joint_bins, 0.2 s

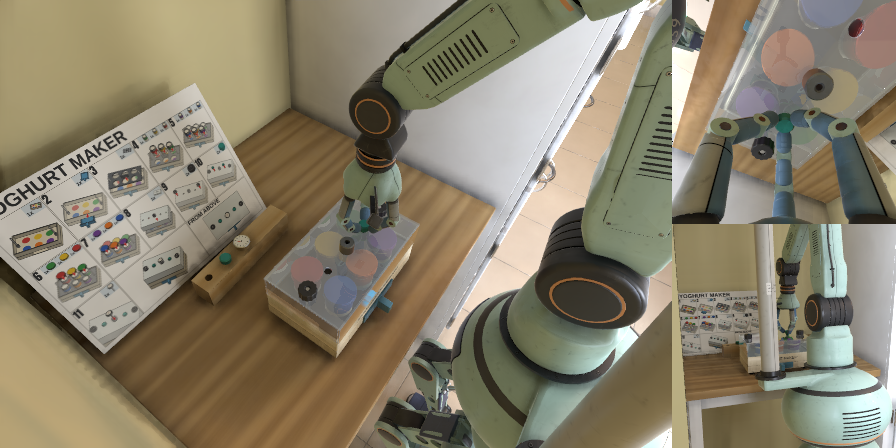R joints -5 -3 136 -2 38 2, 292 24 971, 1 -1 -100, 100 8 1, 17, tips 0 -15 146, 15 8 146, -14 8 146. Torso joints 255. Base. Camera 85 437 1527, 34 -53 -78, -81 -59 4

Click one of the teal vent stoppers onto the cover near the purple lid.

128 131 129 128 124 128 3 128 128 128 128 128 128 128 128 128 128 128 128 128
